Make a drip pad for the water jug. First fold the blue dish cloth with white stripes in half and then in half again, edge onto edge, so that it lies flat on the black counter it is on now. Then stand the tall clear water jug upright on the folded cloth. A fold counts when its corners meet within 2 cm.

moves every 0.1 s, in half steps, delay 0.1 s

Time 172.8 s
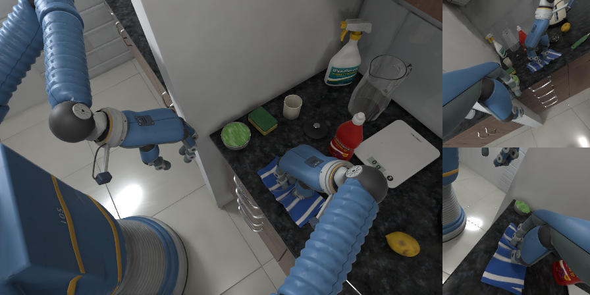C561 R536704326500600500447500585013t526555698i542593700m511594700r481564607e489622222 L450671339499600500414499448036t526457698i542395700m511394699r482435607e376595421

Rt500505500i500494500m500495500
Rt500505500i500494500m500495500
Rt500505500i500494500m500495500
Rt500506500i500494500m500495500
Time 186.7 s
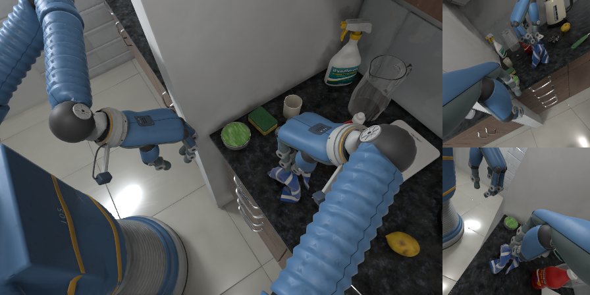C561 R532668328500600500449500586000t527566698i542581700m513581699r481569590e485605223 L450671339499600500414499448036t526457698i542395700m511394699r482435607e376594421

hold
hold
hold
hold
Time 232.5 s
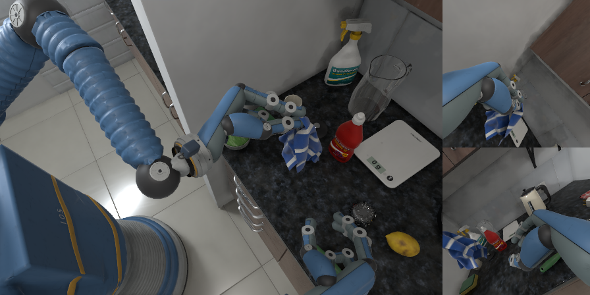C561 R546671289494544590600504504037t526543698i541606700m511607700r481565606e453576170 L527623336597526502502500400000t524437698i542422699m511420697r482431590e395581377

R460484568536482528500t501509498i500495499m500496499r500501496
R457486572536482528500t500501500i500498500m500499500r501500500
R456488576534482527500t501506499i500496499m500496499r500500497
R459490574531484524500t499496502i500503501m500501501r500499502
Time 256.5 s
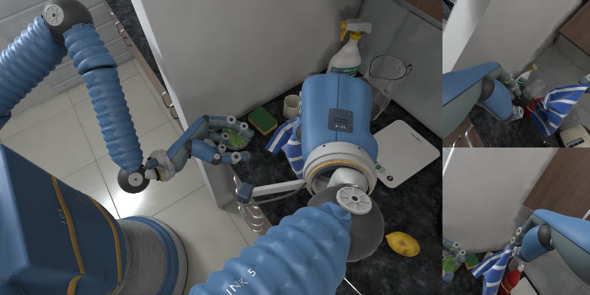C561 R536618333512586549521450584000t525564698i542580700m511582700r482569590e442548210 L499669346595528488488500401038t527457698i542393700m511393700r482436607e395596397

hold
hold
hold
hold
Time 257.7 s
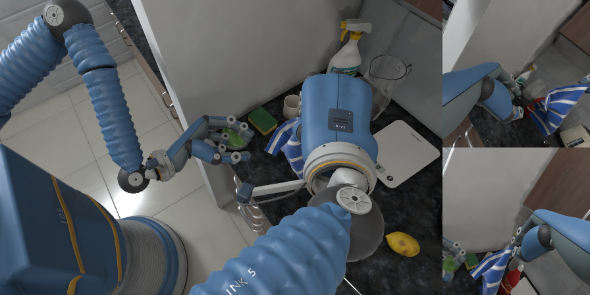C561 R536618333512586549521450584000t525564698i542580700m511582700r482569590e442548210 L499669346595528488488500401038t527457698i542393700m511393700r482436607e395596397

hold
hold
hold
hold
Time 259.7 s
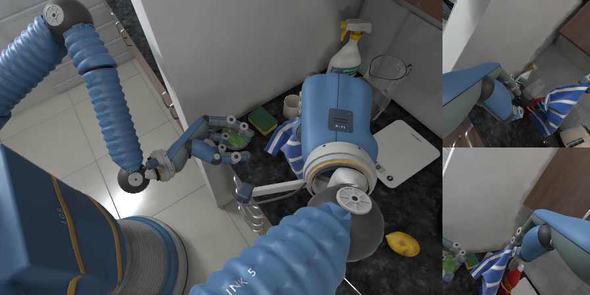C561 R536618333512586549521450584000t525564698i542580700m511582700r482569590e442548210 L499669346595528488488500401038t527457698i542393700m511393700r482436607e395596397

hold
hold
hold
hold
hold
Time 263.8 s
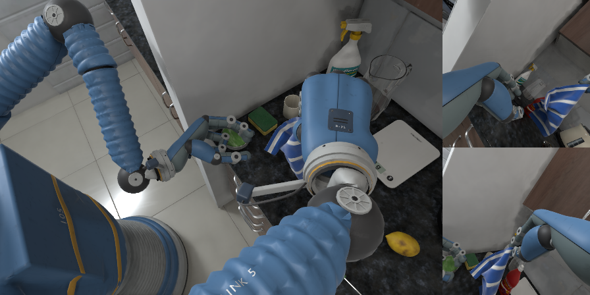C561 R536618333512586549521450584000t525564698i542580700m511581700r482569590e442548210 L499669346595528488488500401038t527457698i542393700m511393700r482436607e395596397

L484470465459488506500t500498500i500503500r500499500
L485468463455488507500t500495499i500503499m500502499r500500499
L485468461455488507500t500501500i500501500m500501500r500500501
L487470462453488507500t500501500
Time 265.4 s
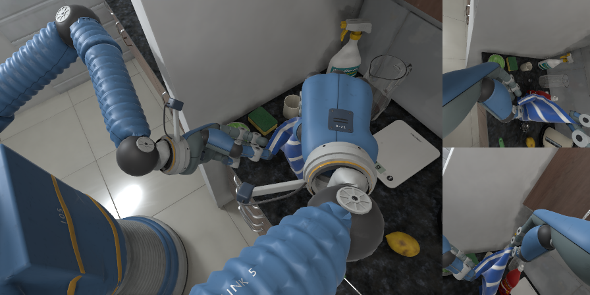C561 R536618333513586549521450584000t525564698i542580700m511581700r482569590e442548210 L511654333594531487513432428033t527455698i542396700m511396699r482436606e396604402

L524496510
L513498507
hold
hold
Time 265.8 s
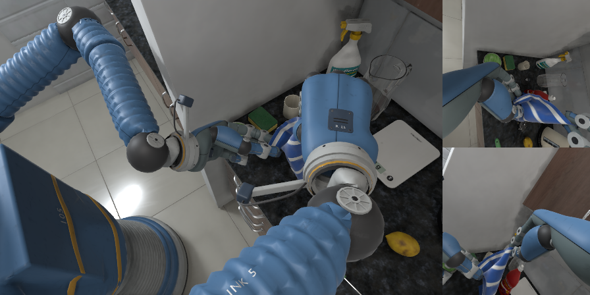C561 R536618333513586549521450584000t525564698i542580700m511581700r482569590e442548210 L515654335594530487512432428033t527455698i542396700m511396699r482436606e396605401

hold
hold
hold
hold
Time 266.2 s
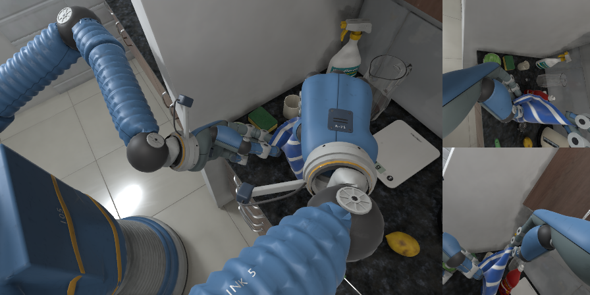C561 R536618333513586549521450584000t525564698i542580700m511581700r482569590e442548210 L515654335594530487512432428033t527455698i542396700m511396699r482436606e396605401

hold
hold
hold
hold
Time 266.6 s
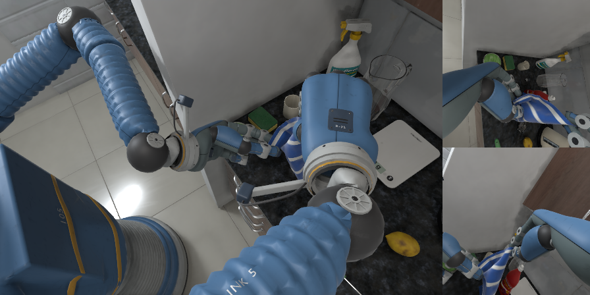C561 R536618333512586549521450584000t525564698i542580700m511581700r482569590e442548210 L515654335594530487512432428033t527455698i542396700m511396699r482436606e396605401

hold
hold
hold
hold
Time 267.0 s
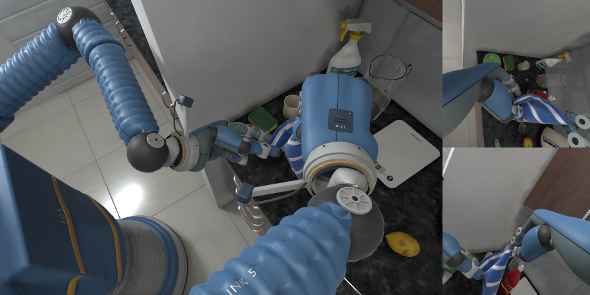C561 R536618333512586549521450584000t525564698i542580700m511581700r482569590e442548210 L515654335594530487512432428033t527455698i542396700m511396699r482436606e396605401

hold
hold
hold
hold
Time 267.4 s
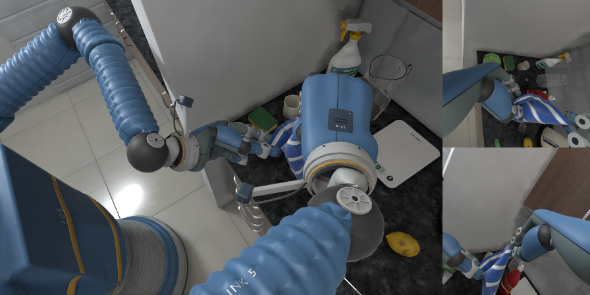C561 R536618333512586549521450584000t525564698i542580700m511581700r482569590e442548210 L515654335594530487512432428033t527455698i542396700m511396699r482436606e396605401

hold
hold
hold
hold
hold
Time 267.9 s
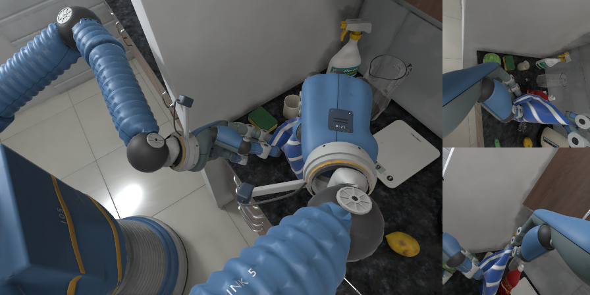C561 R536618333513586549521450584000t525564698i542580700m511581700r482569590e442548210 L515654335594530487512432428033t527455698i542396700m511396699r482436606e396605401

hold
hold
hold
hold
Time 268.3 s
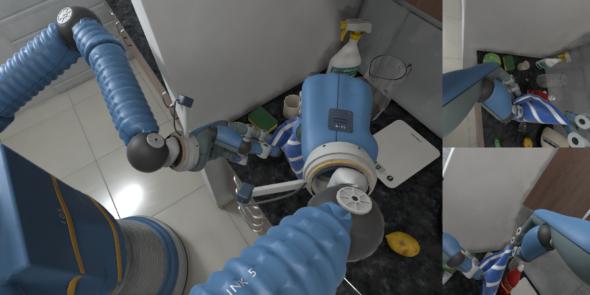C561 R536618333512586549521450584000t525564698i542580700m511581700r482569590e442548210 L515654335594530487512432428033t527455698i542396700m511396699r482436606e396605401

hold
hold
hold
hold
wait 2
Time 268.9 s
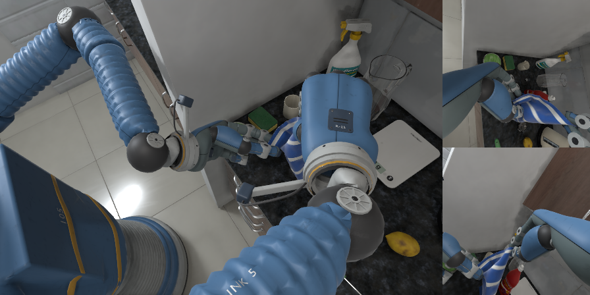C561 R536618333512586549521450584000t525564698i542580700m511581700r482569590e442548210 L515654335594530487512432428033t527455698i542396700m511396699r482436606e396605401

hold
hold
hold
hold
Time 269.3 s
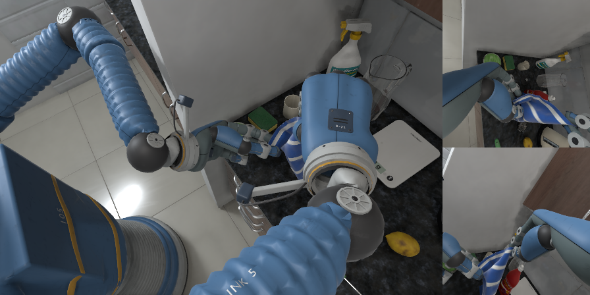C561 R536618333512586549521450584000t525564698i542580700m511581700r482569590e442548210 L515654335594530487512432428033t527455698i542396700m511396699r482436606e396605401

hold
hold
hold
hold
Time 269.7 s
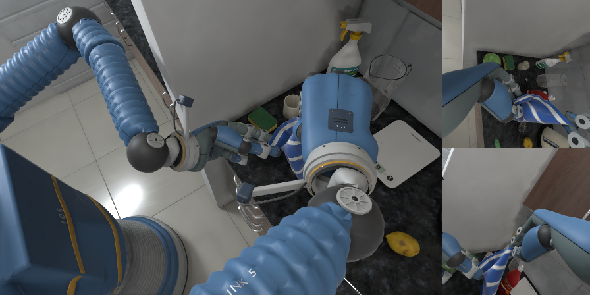C561 R536618333512586549521450584000t525564698i542580700m511581700r482569590e442548210 L515654335594530487512432428033t527455698i542396700m511396699r482436606e396605401

hold
hold
hold
hold
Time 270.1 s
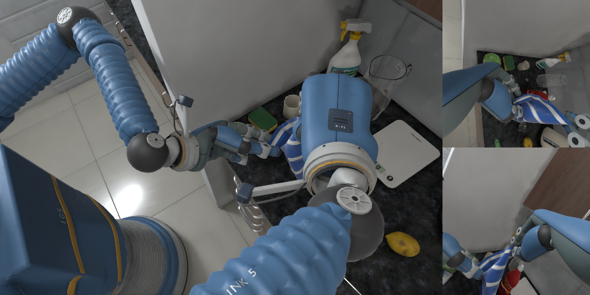C561 R536618333512586549521450584000t525564698i542580700m511581700r482569590e442548210 L515654335594530487512432428033t527455698i542396700m511396699r482436606e396605401

hold
hold
hold
hold
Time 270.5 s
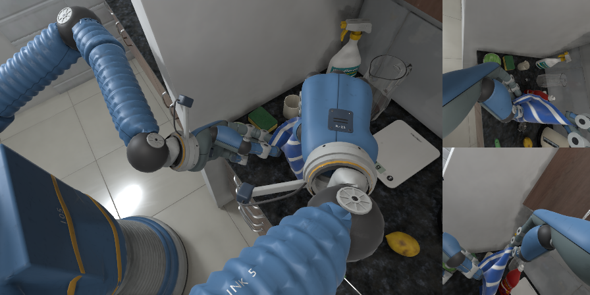C561 R536618333513586549521450584000t525564698i542580700m511581700r482569590e442548210 L515654335594530487512432428033t527455698i542396700m511396699r482436606e396605401

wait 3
L499496504t500496500i500505500m500505500
L503494505
Li500505500m500505500
Lt500497500i500505500m500505500
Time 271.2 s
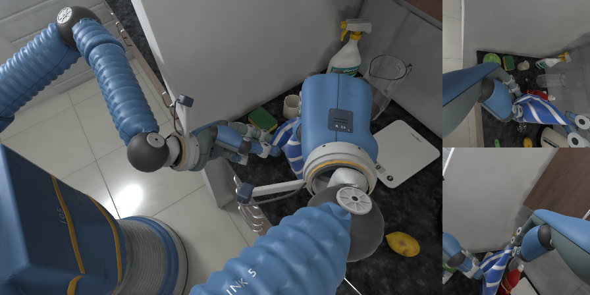C561 R536618333513586549521450584000t525564698i542580700m511581700r482569590e442548210 L515654335594530487512432427026t527452698i542400700m511400700r482436606e396605402

L498496501t500497500i500505500m500505500
Lt500497500i500505500m500505500
Lt500497500i500506500m500505500
Lt499497500i500505500m500505500
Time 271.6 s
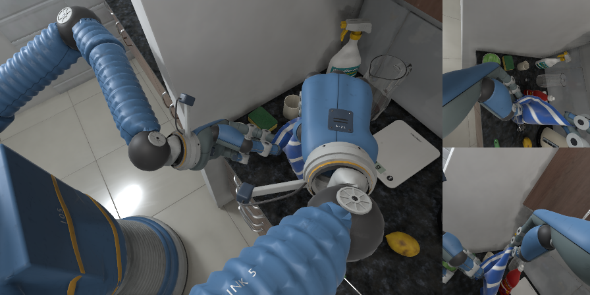C561 R536618333513586549521450584000t525564698i542580700m511581700r482569590e442548210 L516654335594530487512432428017t527448698i542405700m511406700r482436606e396605402

Lt499497500i500506500m500505500
Lt500496501i500506500m500505500
Lt500496501i500506500m500505500
Lt500495500i500506500m500505500
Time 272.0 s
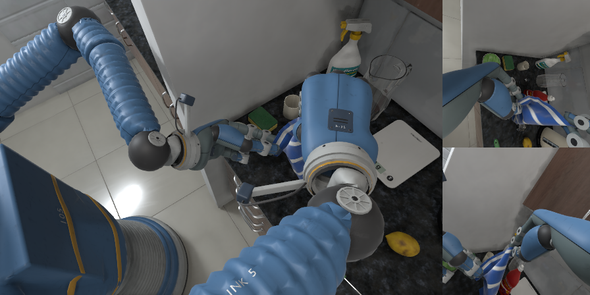C561 R536618333513586549521450584000t525564698i542580700m511581700r482569590e442548210 L516654336594530487512432428007t526445698i542412700m511412700r482436606e396605402

Lt500493500i500506500m500505500
Lt500493500m500505500
Lt500494500
Lt500493499i499502499
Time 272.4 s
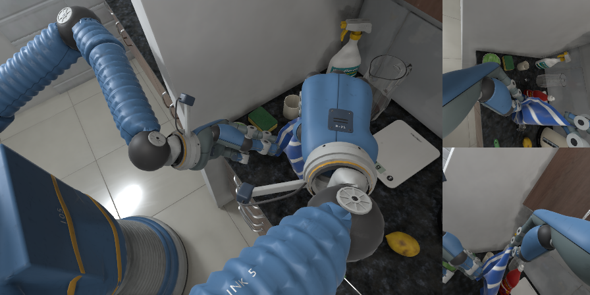C561 R536618333513586549521450584000t525564698i542580700m511581700r482569590e442548210 L516654336594530487512432428000t526439699i543418701m511417700r482436606e396605402

Lt501490497i498505498m499505497
Lt502478492i497510496m499512494r500499496
Lt504466487i495516494m498517491r500500495
Lt504463485i495517492m498518490r500500495
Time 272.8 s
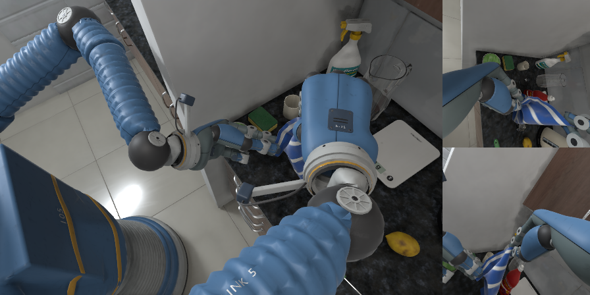C561 R536618333513586549521450584000t525564698i542580700m511581700r482569590e442548210 L516654336594530487512432428000t526438699i542419700m511417701r482435605e396605402

Li495517493r500500495
Lr500500495
Lr500499495
Lr500499496
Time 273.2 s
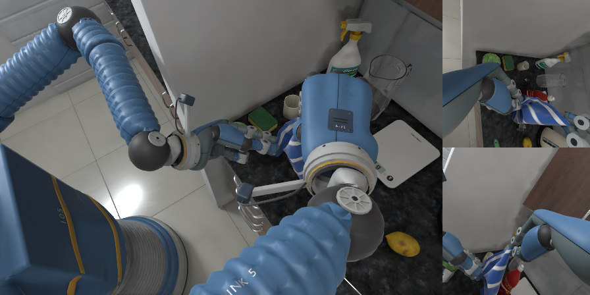C561 R536618333513586549521450584000t525564698i542580700m511581700r482569590e442548210 L516654336594530487512432428000t526437699i541419700m512418700r482435598e396605402

Lr500499496
Lr500499496
hold
Lr500498498
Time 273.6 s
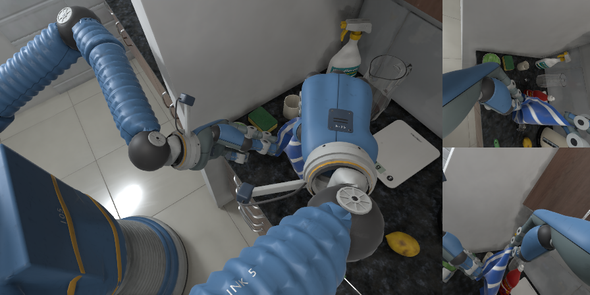C561 R536618333513586549521450584000t525564698i542580700m511581700r482569590e442548210 L516654336594530487512432428000t526437699i541419700m512418700r482434593e396605402

Lr500498498
hold
R496498499 L498496501502502500500
R498504491500504498500 L495494505514508503500
R498510483502506499500 L492490508525514508500
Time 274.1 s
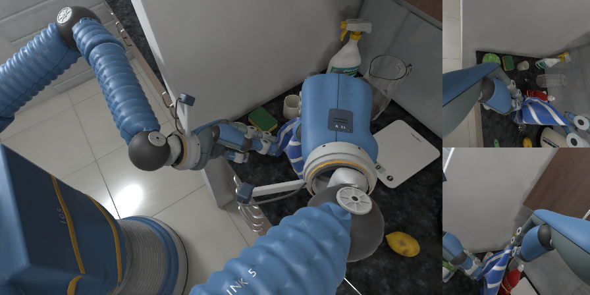C561 R536618333513586549521450584000t525564698i542580700m511581700r482569590e442548210 L516654336594530487512432427000t526437699i541420700m512418700r482431590e396605402

R500516477502510499500e514518468 L487486509536518513500
R499518473502510499500e515520465 L487484509539520516500
R499520473502510499500e515520465 L487484509541520517500
R499520473502510499500e513518466 L489486510541520517500m497517491
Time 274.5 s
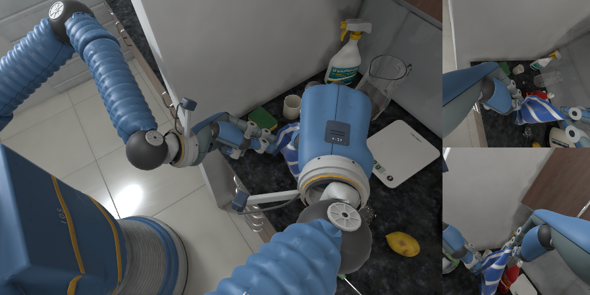C561 R537621329516586549525448582000t525564698i542580700m511581700r482569590e442549204 L514653337591539484508448415000t525437699i541420700m512418700r482431590e395600401

R500520475502510499500e515520467 L489484510542520515500
R500520475502510499500e515522465 L489486510541520517500
R501520473502510499500e518524463 L487484509541520517500
R499522473502510499500e518526461 L489484510541520517500
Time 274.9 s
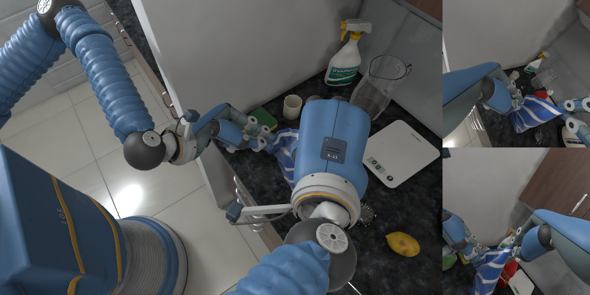C561 R538625325519585550530447579000t525564698i542580700m511581700r482569590e442551197 L513652338585551484501469405000t525437699i541420700m512418700r482431590e393594399

R499520473502510499500e518528459 L488484507542520515500
R498520475502510499500e518530459 L488484507542520515500
R498520475502510499500e519536457 L488484507542520515500
R498520477502510499500e522540454 L488484507542520515500
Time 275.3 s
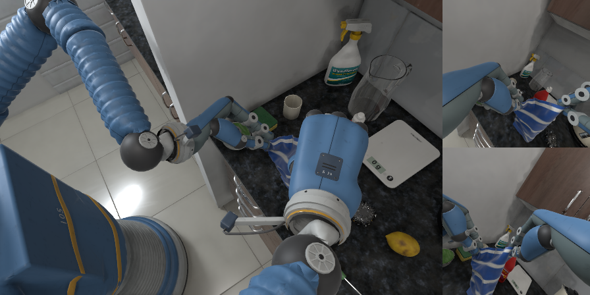C561 R538629321523584550534445577000t525564698i542580700m511581700r482569590e443555189 L511651340578561487491491401000t525437699i541420700m512418700r482431590e391587396

R495522478502510499500e525546451 L488484507539520516500
R495520478504510499500e527550449 L488484505539520516500
R495520480504510499500e528556447 L488486505541520517500
R493520480504510499500e530564446 L489488503542520515500
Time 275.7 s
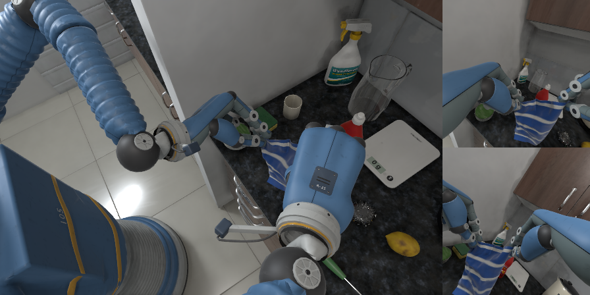C561 R538632317527583550538444574000t525564698i542580700m511581700r482569590e445561179 L509649341571570494479512403000t525437699i541420700m512418700r482431590e389581394

R492520482502510499500 L489488501542520515500
R490520481502510499500 L491488502542520515500
R490518481503510497500e535588441 L491488502542520515500
R490520481505510497500e537596441 L491488502542520515500
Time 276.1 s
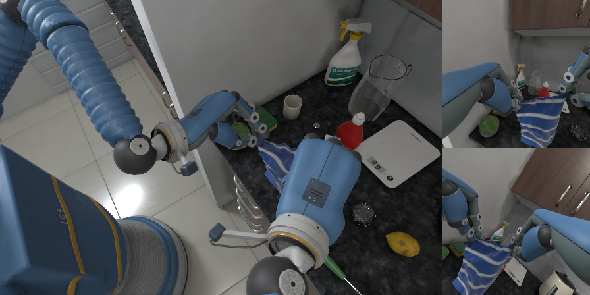C561 R538636314530582549542442570000t525564698i542580700m511581700r482569590e448571170 L508648342564576503467531411000t525437699i541420700m511418700r482431590e387576390

R490520481504510499500e536600445 L492490500539522516500
R490522481504510499500e530594454 L492490498539522516500
R488520483504508499500 L492492500539520516500
R488520481504508499500 L490492500542520515500
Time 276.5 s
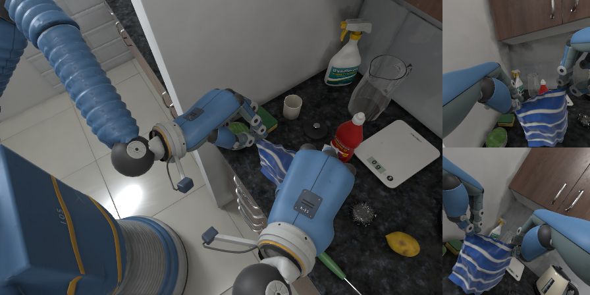C561 R537640311534581548546441566000t526564698i542580700m511581700r482569590e453585160 L507647342558580513453546425000t525437699i541420700m511418700r482431590e384571386

R488518481504508499500 L490492500542520515500
R490518481504510499500 L490492498542522515500e495484478
R490520483502510499500 L490490500540522514500
R491518485502510499500 L490492500537520516500
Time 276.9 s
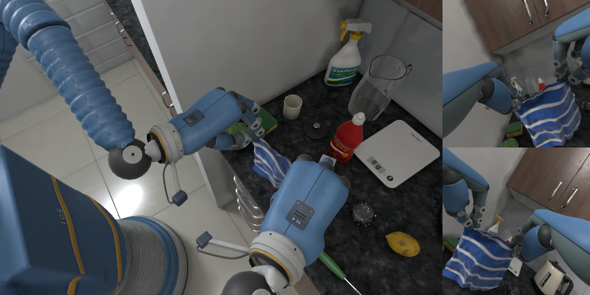C561 R536643307537579548549439563000t526564698i542580700m511581700r482569590e455597154 L506646343554580526441557443000t525437699i541420700m511418700r482431590e382567382

R492512490 L492492500528514511500
hold
hold
hold
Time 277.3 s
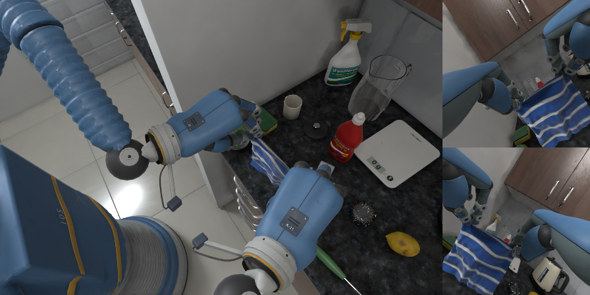C561 R536646306540579548551438560000t526564698i542580700m511581700r482569590e455604151 L505646343551579534434561457000t525437699i541420700m511418700r482431590e381564380

hold
hold
R496496499500502498500
hold
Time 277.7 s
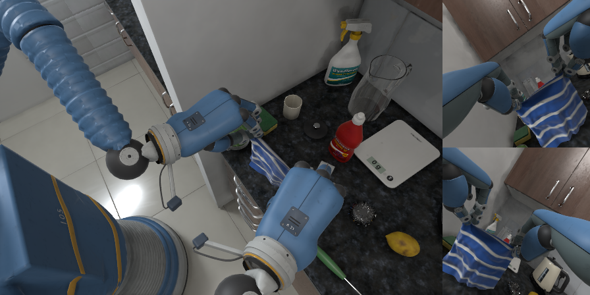C561 R536646306539579548551438560000t526564698i542580700m511581700r482569590e455604151 L505646343551579534434561457000t525437699i541420700m511418700r482431590e380564379

hold
hold
hold
hold
